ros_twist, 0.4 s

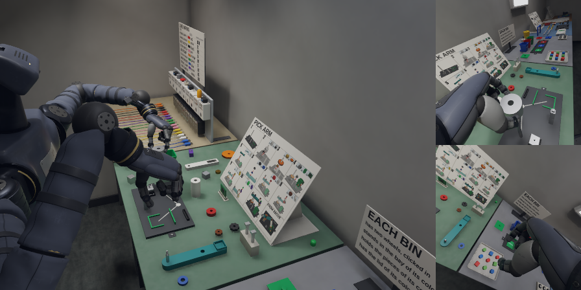R 421 -300 364, 0 0 -100, 98 19 0, 23, tips 14 21 124, 15 74 125, 6 43 74, -10 40 66, -21 39 59. L 418 228 200, -11 -48 -87, -82 53 -20, 28, tips 15 -16 124, 15 -73 125, 6 -45 62, -10 -43 56, -22 -42 51. Base. Camera 426 -872 788, 17 87 -47, 98 -18 1

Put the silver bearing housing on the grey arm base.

right_twist: {linear: {x: 0.000, y: 0.000, z: 0.000}, angular: {x: 0.00, y: 0.00, z: 0.00}}
right_gripper: {position: 0.023}
right_thumb: {thumb_x: 0.000, thumb_y: 0.000, thumb_z: 0.000}
right_index: {index_x: 0.000, index_y: 0.000, index_z: 0.000}
right_middle: {middle_x: 0.000, middle_y: 0.000, middle_z: 0.000}
right_ring: {ring_x: 0.000, ring_y: 0.000, ring_z: 0.000}
right_little: {little_x: 0.000, little_y: 0.000, little_z: 0.000}
left_twist: {linear: {x: -0.007, y: -0.008, z: -0.022}, angular: {x: 0.05, y: 0.06, z: 0.00}}
left_gripper: {position: 0.013}
left_thumb: {thumb_x: 0.000, thumb_y: 0.000, thumb_z: 0.000}
left_index: {index_x: 0.000, index_y: 0.000, index_z: 0.000}
left_middle: {middle_x: 0.000, middle_y: 0.000, middle_z: 0.000}
left_ring: {ring_x: 0.000, ring_y: 0.000, ring_z: 0.000}
left_little: {little_x: 0.000, little_y: 0.000, little_z: 0.000}
cmd_vel: {linear: {x: 0.000, y: 0.000}, angular: {z: 0.000}}
